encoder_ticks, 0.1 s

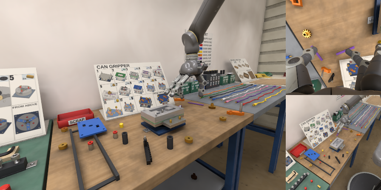R joints 36 49 20 93 -33 50 -94, 608 -211 83, -1 3 -100, 27 96 3, 91, tips 0 -64 176, 30 124 157, 0 50 178, -30 125 157. Torso joints 880. Base. Camera 153 340 241, 85 -48 -22, -50 -86 -6
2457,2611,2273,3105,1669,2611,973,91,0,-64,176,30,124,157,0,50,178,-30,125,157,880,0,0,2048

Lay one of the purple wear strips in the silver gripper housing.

2517,2683,2306,3012,1616,2654,740,71,0,-55,176,30,124,157,0,37,164,-30,125,157,880,0,0,2048
